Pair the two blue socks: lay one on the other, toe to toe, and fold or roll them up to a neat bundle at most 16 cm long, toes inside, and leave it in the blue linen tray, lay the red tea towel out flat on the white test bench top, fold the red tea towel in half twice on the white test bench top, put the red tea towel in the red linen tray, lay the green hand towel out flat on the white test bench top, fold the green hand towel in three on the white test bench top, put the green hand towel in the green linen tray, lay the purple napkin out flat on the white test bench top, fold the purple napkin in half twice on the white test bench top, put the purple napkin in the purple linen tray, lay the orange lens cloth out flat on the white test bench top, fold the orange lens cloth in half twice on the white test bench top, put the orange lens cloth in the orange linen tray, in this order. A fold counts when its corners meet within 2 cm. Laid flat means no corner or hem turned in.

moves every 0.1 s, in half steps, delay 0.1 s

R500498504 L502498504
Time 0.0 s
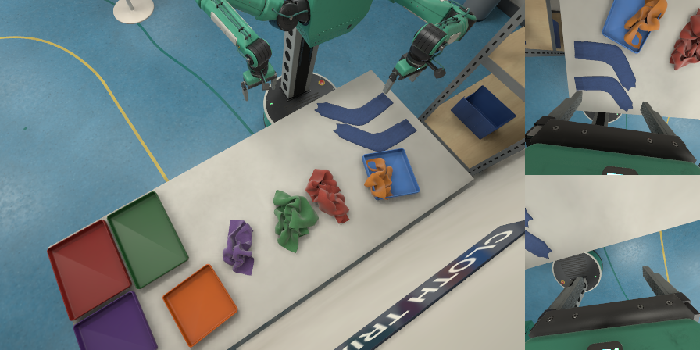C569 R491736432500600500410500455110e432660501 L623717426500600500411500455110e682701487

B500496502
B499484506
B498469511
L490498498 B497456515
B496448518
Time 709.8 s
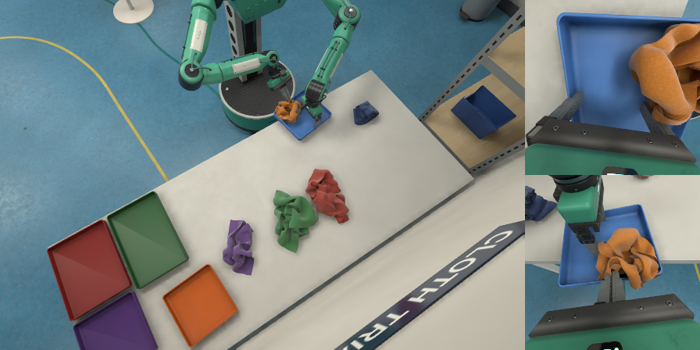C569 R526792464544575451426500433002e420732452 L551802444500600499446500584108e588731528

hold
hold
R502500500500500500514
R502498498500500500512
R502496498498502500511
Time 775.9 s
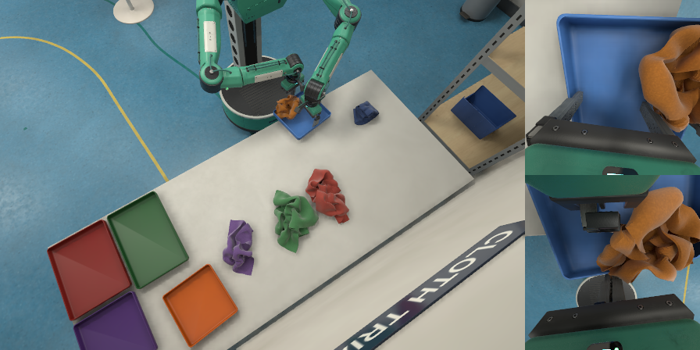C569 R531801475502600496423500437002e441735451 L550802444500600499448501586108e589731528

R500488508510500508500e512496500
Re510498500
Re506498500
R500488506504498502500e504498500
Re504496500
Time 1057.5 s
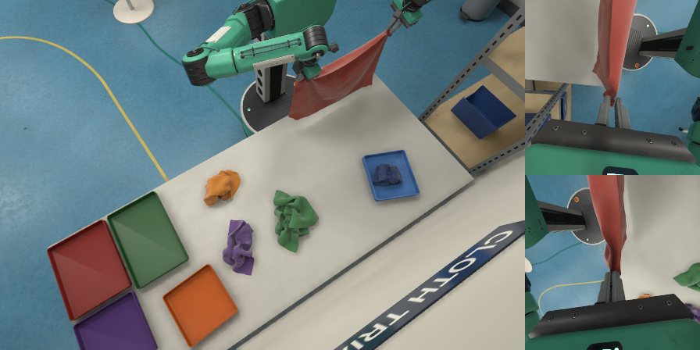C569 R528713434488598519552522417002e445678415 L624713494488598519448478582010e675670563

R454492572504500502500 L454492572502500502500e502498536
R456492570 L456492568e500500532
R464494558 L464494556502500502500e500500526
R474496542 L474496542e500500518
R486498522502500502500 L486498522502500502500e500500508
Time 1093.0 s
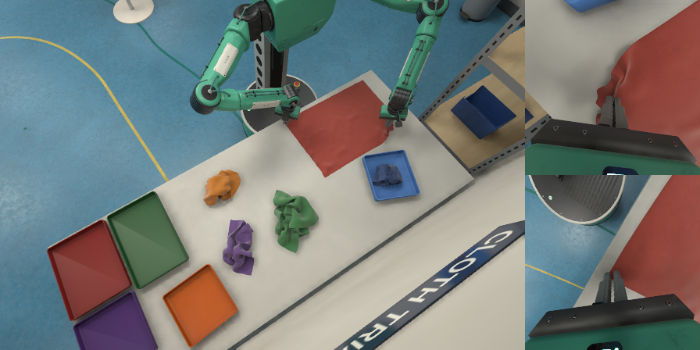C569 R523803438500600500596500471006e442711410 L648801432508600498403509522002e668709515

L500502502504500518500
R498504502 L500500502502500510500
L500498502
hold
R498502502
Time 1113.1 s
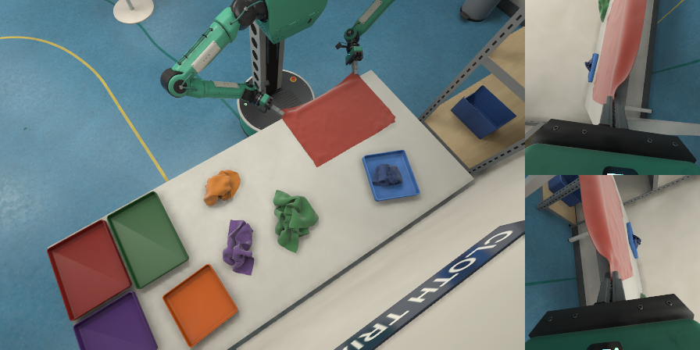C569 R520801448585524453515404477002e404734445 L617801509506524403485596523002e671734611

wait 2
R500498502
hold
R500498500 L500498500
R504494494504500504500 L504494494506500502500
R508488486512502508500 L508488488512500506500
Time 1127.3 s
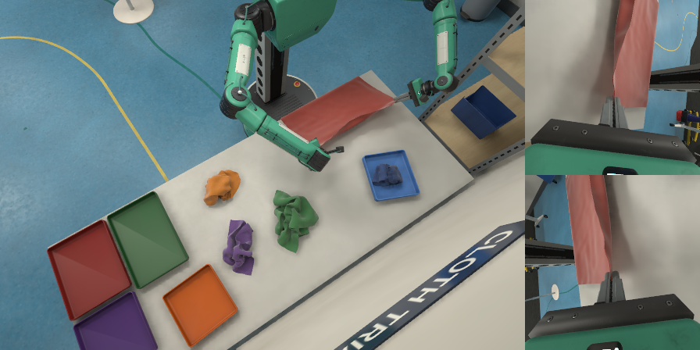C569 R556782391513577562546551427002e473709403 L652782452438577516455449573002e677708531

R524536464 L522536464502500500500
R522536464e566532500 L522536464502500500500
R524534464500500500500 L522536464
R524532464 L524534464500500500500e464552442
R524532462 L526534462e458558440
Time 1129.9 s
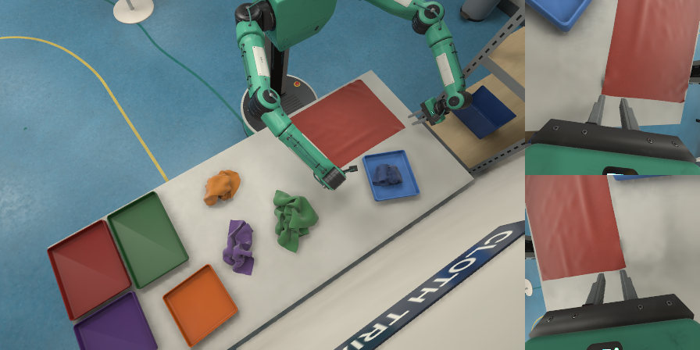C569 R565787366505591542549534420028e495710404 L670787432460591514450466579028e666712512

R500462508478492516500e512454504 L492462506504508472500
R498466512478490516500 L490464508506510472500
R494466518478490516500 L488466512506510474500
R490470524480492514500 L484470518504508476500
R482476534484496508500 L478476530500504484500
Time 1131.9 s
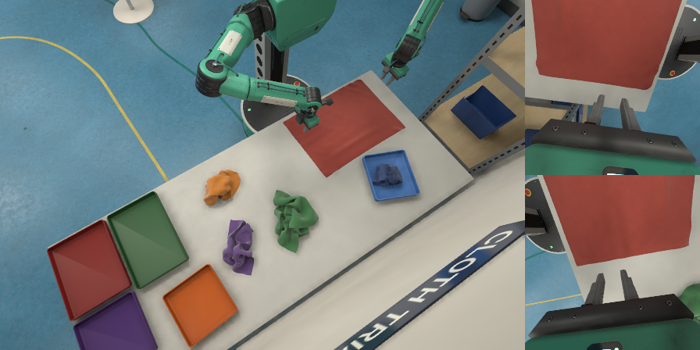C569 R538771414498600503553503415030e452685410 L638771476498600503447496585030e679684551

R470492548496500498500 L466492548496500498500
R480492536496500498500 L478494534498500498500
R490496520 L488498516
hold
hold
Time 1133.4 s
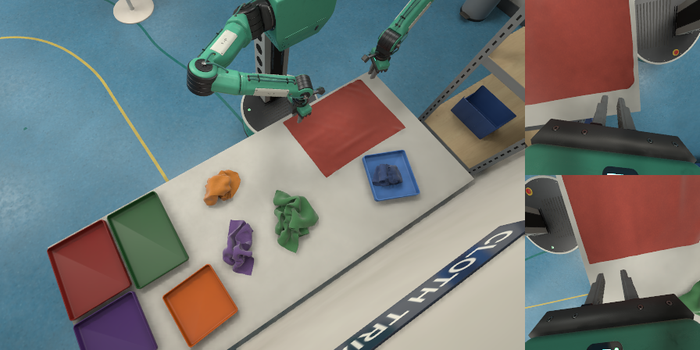C569 R533770423500600500553500415030e444687413 L626780490500600501484499599015e681689555

L484528516502532500497
L484528516502532500500
L486528514500532500497
L486530514500532502500e504536494
L486534514500530500500e508548498
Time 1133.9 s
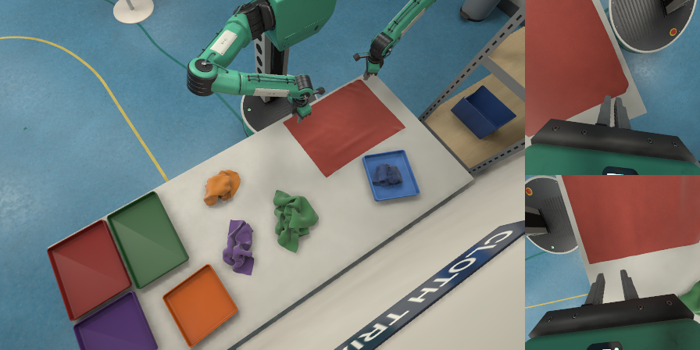C569 R533770423500600500553500415030e444687413 L623787493500600502511498599008e681692552

L490546512500518500500e506548492
L496554508e502538486
L498550506
L498536504
L500518502
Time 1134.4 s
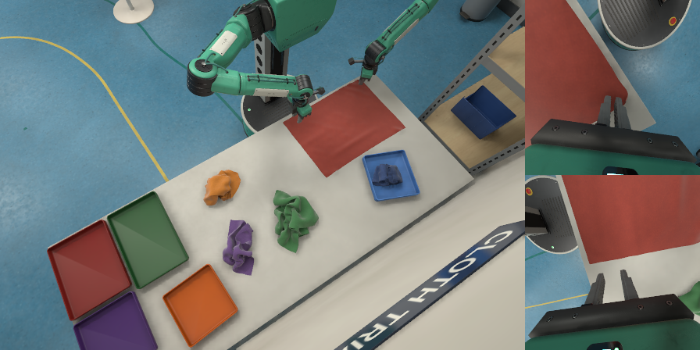C569 R533770423500600500553500415030e444687413 L621801495500600502522498597008e682704549

L500506502
hold
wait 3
L500500502
L500502502
hold
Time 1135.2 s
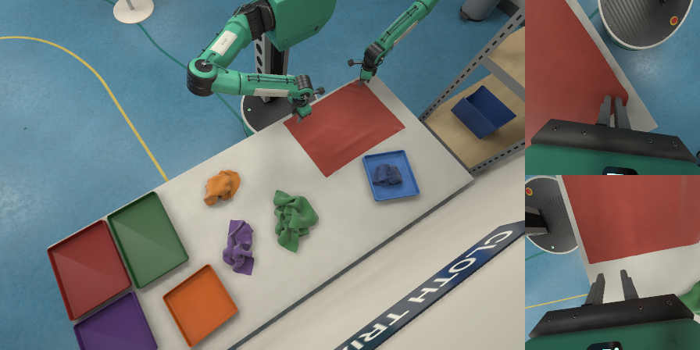C569 R533770423500600500553500415030e444687413 L621802495500600502522498598008e683704549

L498502502
hold
L500502500
hold
L500500502
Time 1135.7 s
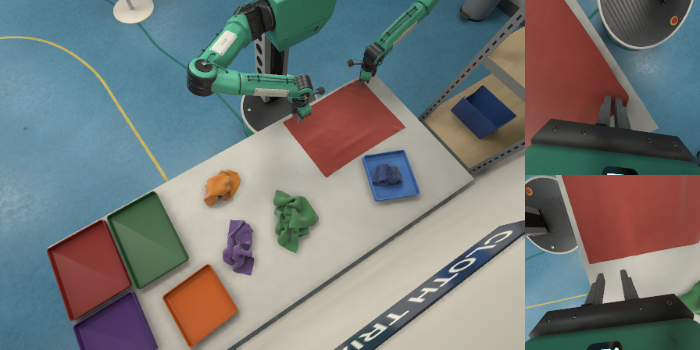C569 R533770423500600500553500415030e444687413 L621803495500600502522498598008e682705549

hold
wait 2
L500500502500502500507
L500500506
L500502510500500500508
L500502510
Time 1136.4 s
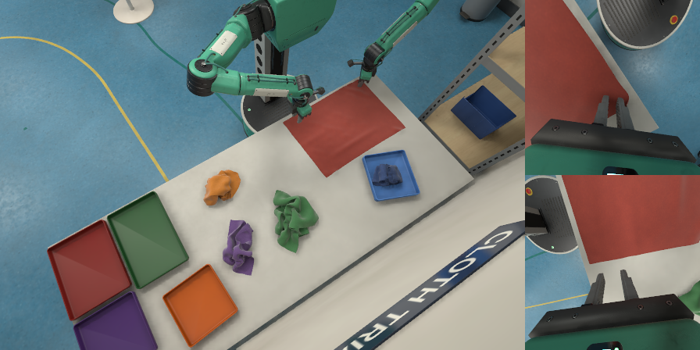C569 R533770423500600500553500415030e444687413 L621803496500600502523498597022e683705549

L502502510500500500507
L502502510
L502502510500500500507
L502502510
L502500510500500500506
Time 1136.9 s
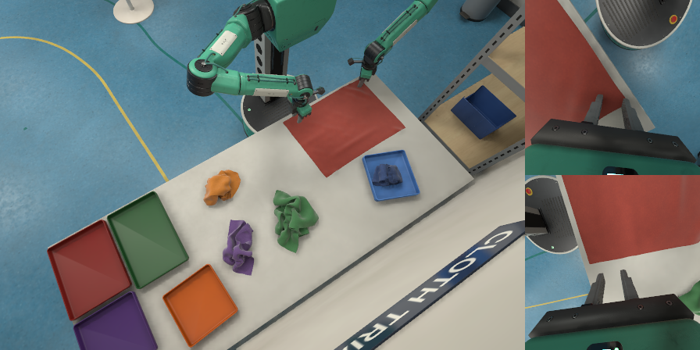C569 R533770423500600500553500415030e444687413 L622803498500600501523499597036e683705552

L500502512
L500502510502500500507
L500502512
L502502510500500500507
L502502510
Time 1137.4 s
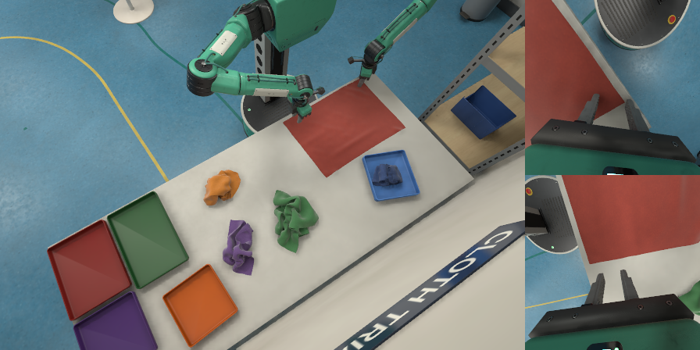C569 R533770423500600500553500415030e444687413 L622803500500600502523498597056e683705554

L502502508
hold
hold
hold
L498486504e500504504
L498470504502498500500e502508516
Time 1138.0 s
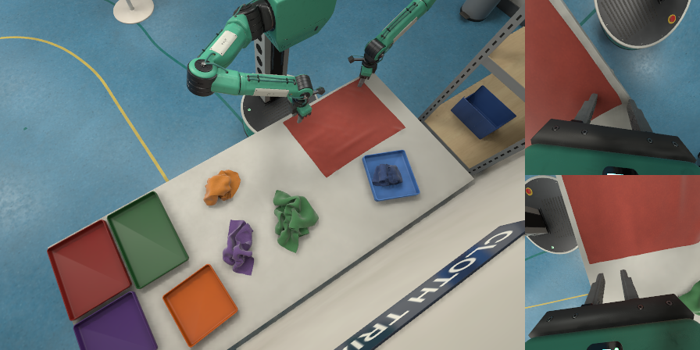C569 R533770423500600500553500415030e444687413 L622803501500600501523499597056e684706557

L500460500502494500500e502500516
L502456496500486500503
L504462490500478498500
L504472486500470498494
L504476484500466500500
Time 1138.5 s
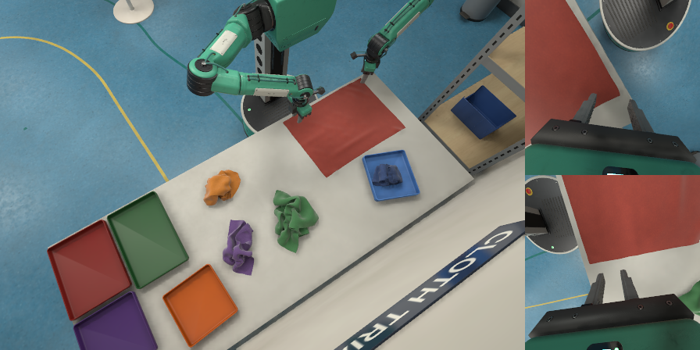C569 R533769423500600500553500415030e444687413 L623794500500600502513498599059e684704560

L506478486498466500500
L506478490498468500500
L504476490500468500500
L504476488500468500500
L504478486500468500497e498486492
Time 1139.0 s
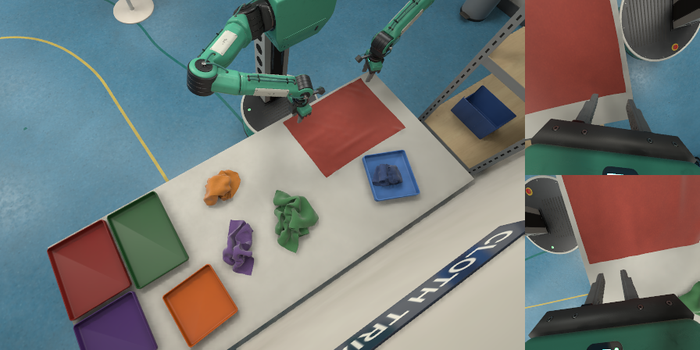C569 R533770423500600500553500415030e444687413 L625788496500600501482499598053e684703560

L504482488500474500500
L504486492500482498500
L502492498500490498500
hold
hold
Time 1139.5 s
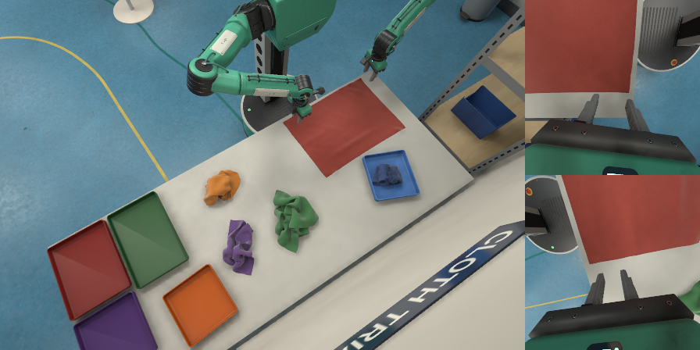C569 R533770423500600500553500415030e444686413 L626784493500600501462499593050e684700559

hold
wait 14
B499500500
B491500499
B479500498
L496496506498500500500 B471500498
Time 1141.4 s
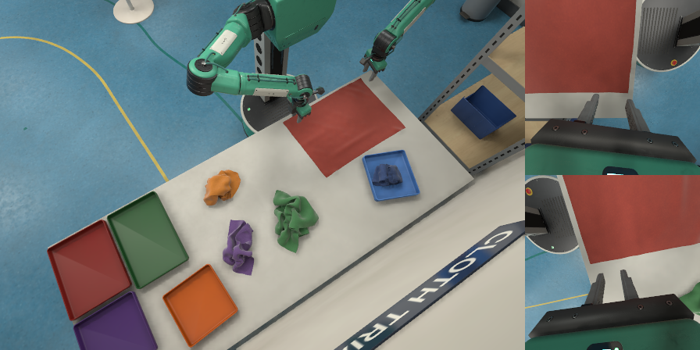C569 R531770426500600501553501415030e442686416 L624784496500600502463498593050e682700562

B474501499
B486501499
hold
hold
hold
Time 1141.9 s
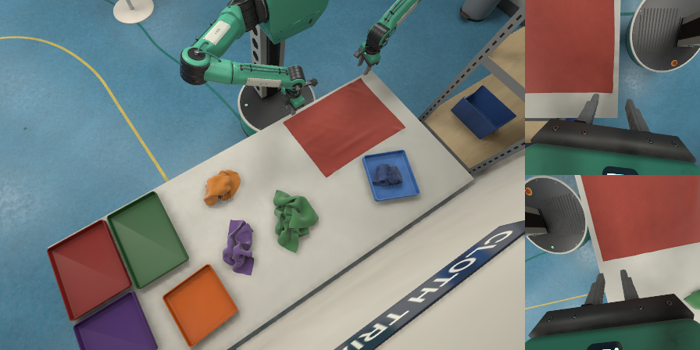C569 R527770432500600500553500415030e438686423 L620784502500600501463499593050e678700568

hold
hold
hold
hold
hold
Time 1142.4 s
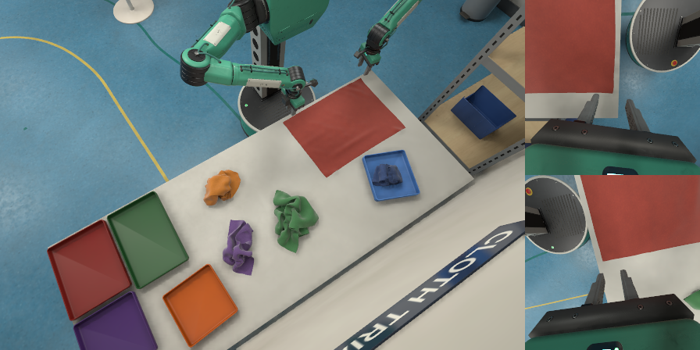C569 R526769432500600500553500415030e438686423 L620784502500600501463499593050e678700568

hold
R496504504498498494505 L500498502494498502500
R496512504496498486507 L504500500486498504500
R494522506492498478500 L508502498478498504500
R492526506490496472504 L512502496472496506500
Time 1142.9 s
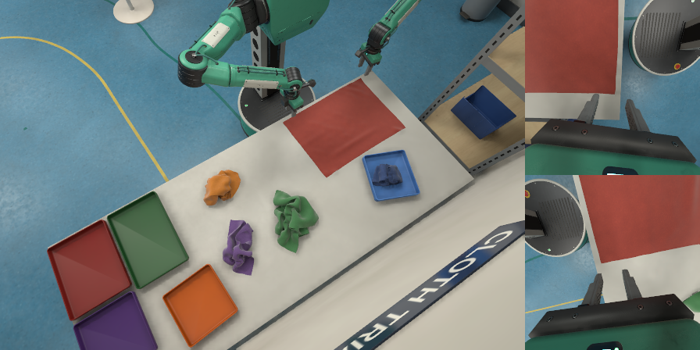C569 R526772432507600498553495416037e435688423 L620784502498600494462505592050e679701571

R492528506490494470500 L512502496468494508500
R494530508492494468504 L512502496468494508500
R494530508492494468500 L512504496468494508500
R492530506490496468504 L512504496470494508500
R492528508490496470500e438556538 L510504498470496508500
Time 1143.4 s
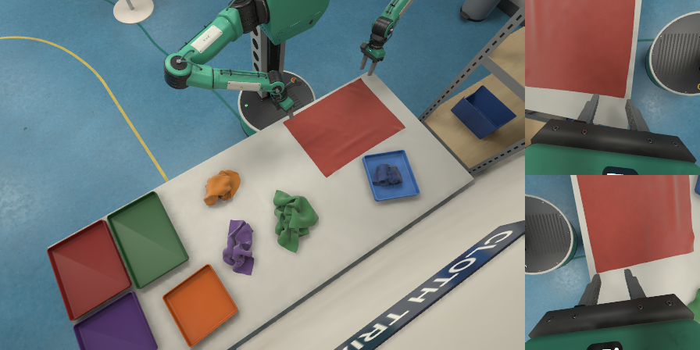C569 R524780434535593491553472420049e418700430 L624785500493594466456527586050e679708591

R492526510490496470500e440556542 L506506500468496506500
R488526510486496472500 L504508506468498502500
R486524512480496476500 L502510510470500496500
R486520516476496478500 L498512514470500492500
R486520518474496480504 L494516518472502488500
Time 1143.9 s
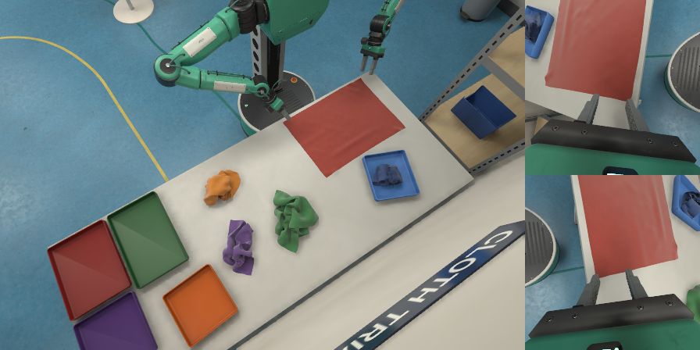C569 R521788437559578479545447429049e402713443 L625788501493579439455552573050e674715610

R486520520474496480500 L490518522472502486500
R484520520474496480497 L490518522472502484500
R484518520474498480500 L488518522470504484500
R484518520472498480500 L490518522470504484500
R484518520472496480500 L490518522472504484500
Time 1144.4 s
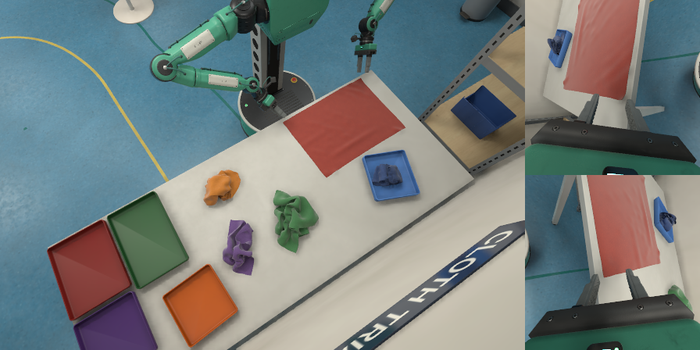C569 R517793442572559464535424445050e396718449 L623793507501561421465574557050e671719619

R486518520474496480500 L488518520472504484500
R486518520474496480500 L488518520470504484500
R486518520472496480500 L488516522470504486500
R484518520472496480500 L488516524470504486500
R486518520474496482500 L486516522472504484500
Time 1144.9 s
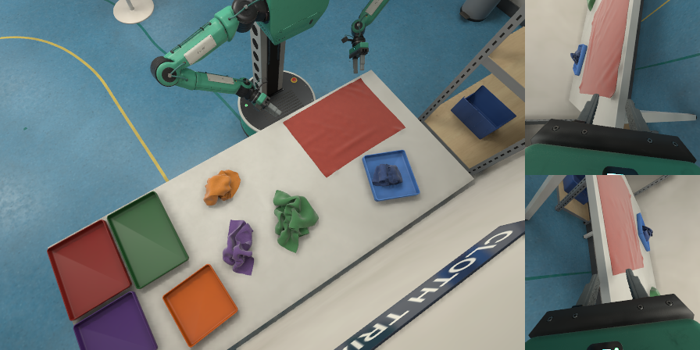C569 R513799447582536455522408467050e398724449 L620799513505538408478591536050e670725619

R498526510480498486500e520542486 L488524514476502486500e508536466
R512532498488498490500e526546484 L494528500480502490500
R528526480494498494500 L502526474
R540512462 L510520454
R548504456 L516510442
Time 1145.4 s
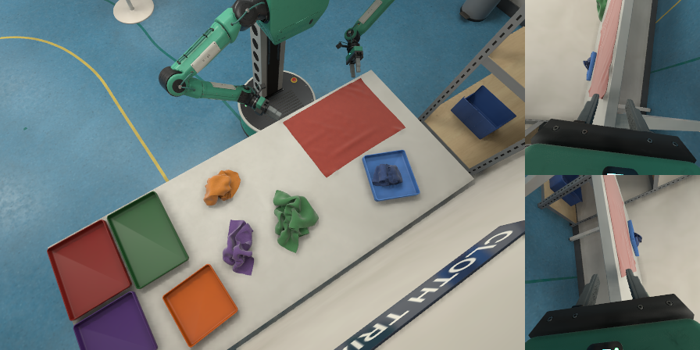C569 R516805446585524453514404477050e403732445 L619805511505524403485596523050e672733611

R546502458 L516506442
R534506470 L512508456
R518512484 L506512476
R508510494 L500512492
R500506500 L500508500
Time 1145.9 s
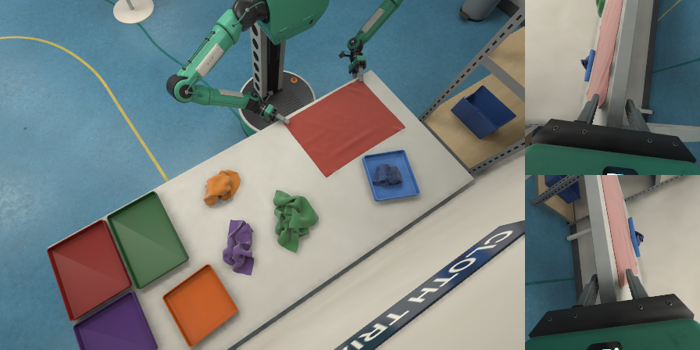C569 R526808437585524454514404477050e409737440 L622808499505525403485596524050e673737603

R498504502 L500506502
R500504502
L500504502500500500500
hold
hold
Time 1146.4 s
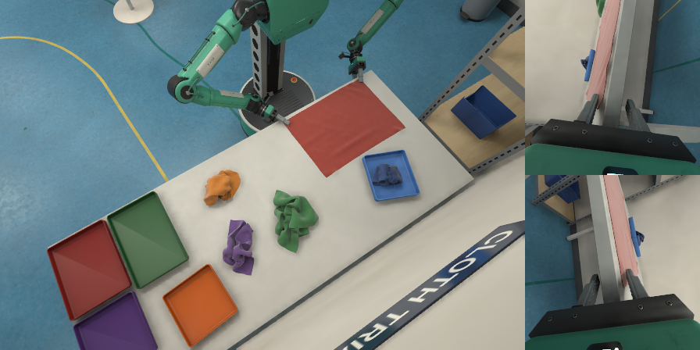C569 R526809437585524453514404477050e410738440 L622809499505523403486596522051e673739602

R494500508 L494504510502500500503
R490500516500500500503 L490502518e502498500
R488500520 L492498514502500500495
R488498520500500500495e498498500 L496498508500500500494
R488498520 L494500510
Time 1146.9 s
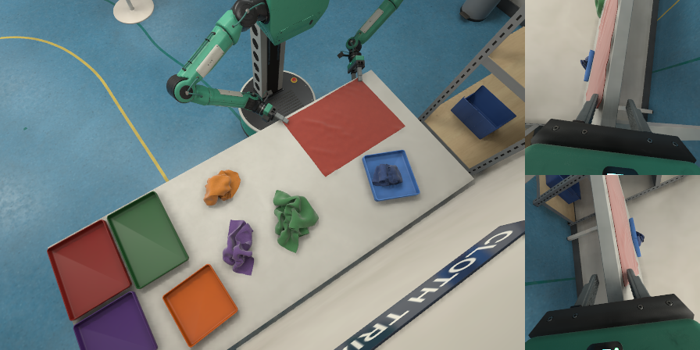C569 R524809441585524453514404477050e409738440 L621809501506523403486596523049e673738602

R488498520500500500497 L490504518502500502500
R486500520 L486502522
R486500520 L486502524502500500497
R488500520 L486502522
R488500520 L488502520
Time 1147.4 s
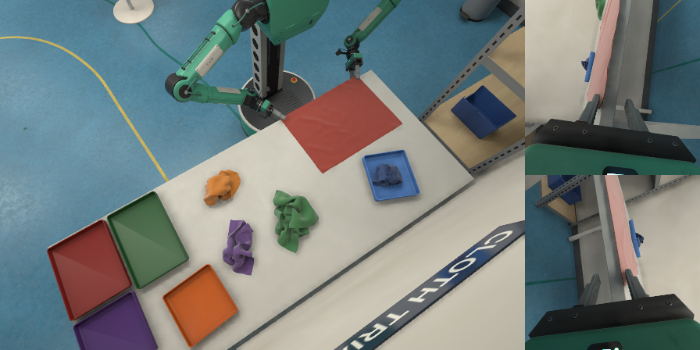C569 R521808445585523453514404478047e408738441 L618808505506523403486596522047e673739604

R492494512 L492496514
R498490504502500502488 L498492506502500502488
R500486502 L500488502
R498484504500500500481 L496492506502500500488
R496486506 L496488508
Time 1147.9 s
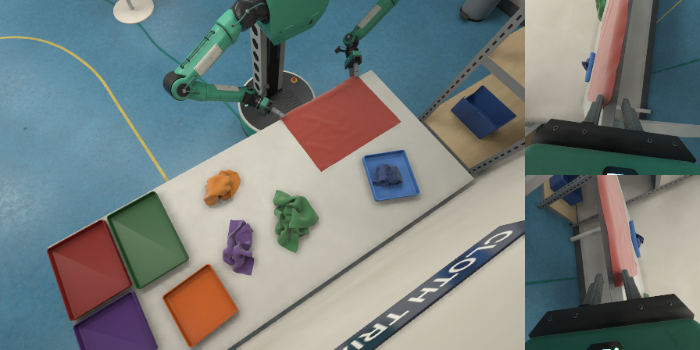C569 R520805447585524453514404477024e406736443 L617806507506523403486596522024e673737606

R494490506500500500490 L496492510502500500490
R496486506 L496488506
R498488506500500500493 L496490506500500502494
R500488502 L498488502
R498492500500500500495 L500492502500500500495
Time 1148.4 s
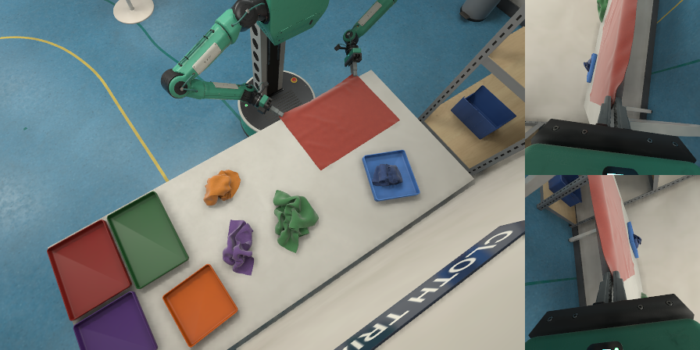C569 R519803448585524453514404477004e404734444 L616803509506524403485596523007e672736608

R498494500 L500494500
R500496502 L500498500
R502496502
R500496502 L500496502
R500494502
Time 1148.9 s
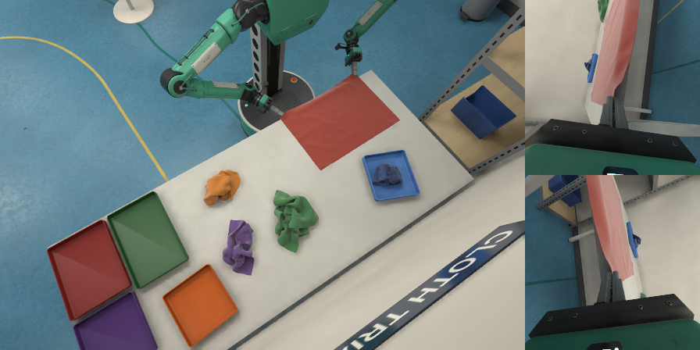C569 R519802448585524453515404477002e403734444 L616802508506524403485596523002e672735609

L500496500
L500496500
R498498500
hold
hold
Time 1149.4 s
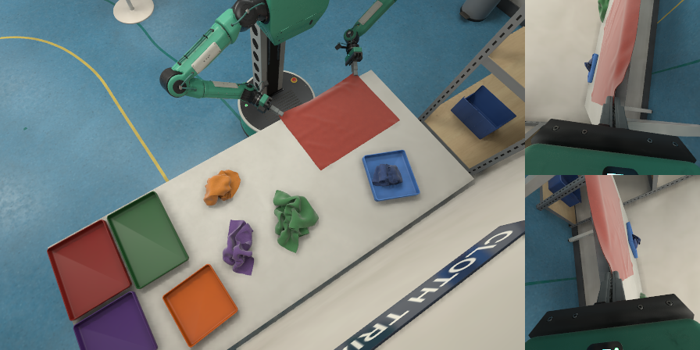C569 R519801448585524453514404477002e403733444 L616802508506524403485596523002e672735609

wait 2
R504494496504500504500 L502496496506500502500
R506490490510500508500 L506490492512500506500
R510484484518500510500 L510482486518500510500
R512480480522500514500 L514480482522500514500
R516478476524500516500 L516478478524500516500e504462506
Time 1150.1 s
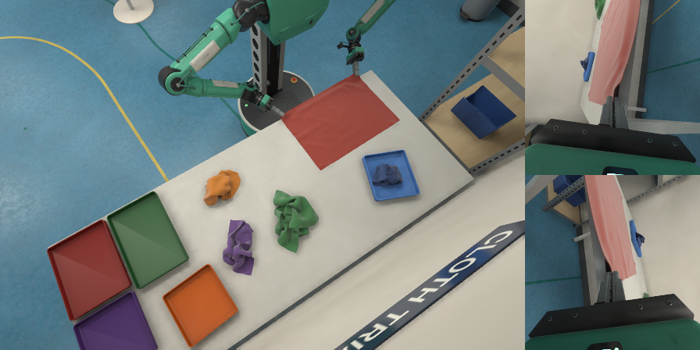C569 R521799445583533456520407468002e401728445 L618799506504534406480593532002e673730611

R516478476524500516500 L514478478524500516500
R514478476524500516500 L514478478524500514500
R514476478526500516500 L512478480524500514500
R516476476526500516500 L512478480524500516500
R516478474524502516500e516470478 L514478480524500516500
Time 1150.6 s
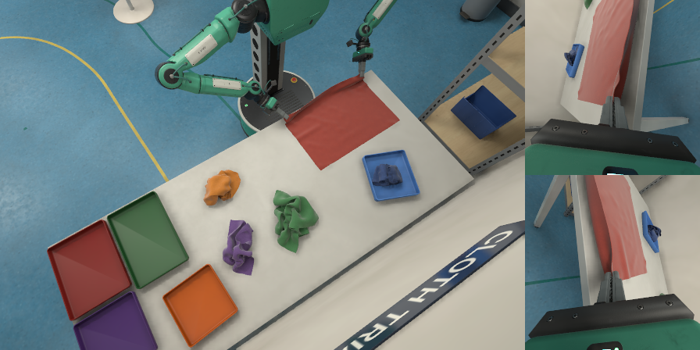C569 R525794439578552465532419450002e401723445 L622794500499552415469581550002e674723611

R516478474524502516500 L516476478524500516500
R518476476526500516500 L516476476526500516500
R518474476526500516500 L516476476526500516500
R516474474526500516500 L514476478524500516500e510472470
R516476476526500516500 L516476478524498516500
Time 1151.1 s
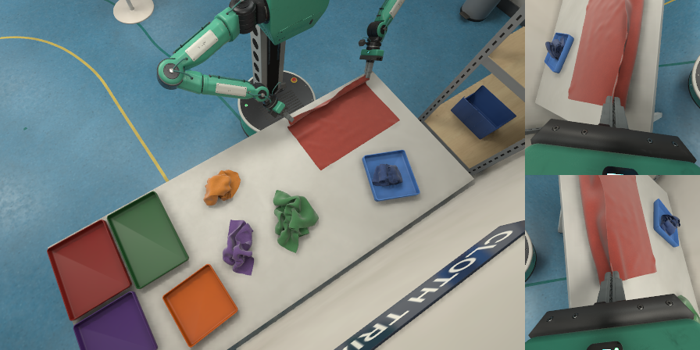C569 R530787431568571480543440433002e408712437 L627788493489570430458561567002e676712605

R516474476526500516500e532474474 L516474478526498516500e508480468
R516474476526502516500e532480476 L514474478526500516500
R516474478526500516500e536474474 L512474478524500516500
R518474476524500514500e544470470 L514474476524500516500e506468454
R518476474524500516500 L514476476524500516500
